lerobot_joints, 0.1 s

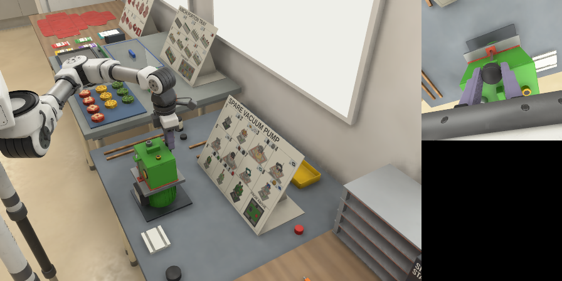R joints -60 91 80 125 83 97 121, 633 -15 229, 0 0 -100, -11 -99 0, 29. Torso joints 688. Base. Camera 312 -935 953, 36 71 -60, 88 -48 -3
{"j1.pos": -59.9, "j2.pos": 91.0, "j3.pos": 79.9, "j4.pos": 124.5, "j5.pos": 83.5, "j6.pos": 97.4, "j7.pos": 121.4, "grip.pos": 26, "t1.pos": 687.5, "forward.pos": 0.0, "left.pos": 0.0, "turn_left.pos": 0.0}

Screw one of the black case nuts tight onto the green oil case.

{"j1.pos": -59.7, "j2.pos": 89.4, "j3.pos": 79.1, "j4.pos": 124.7, "j5.pos": 84.2, "j6.pos": 99.0, "j7.pos": 145.8, "grip.pos": 0, "t1.pos": 688.0, "forward.pos": 0.0, "left.pos": 0.1, "turn_left.pos": 0.0}
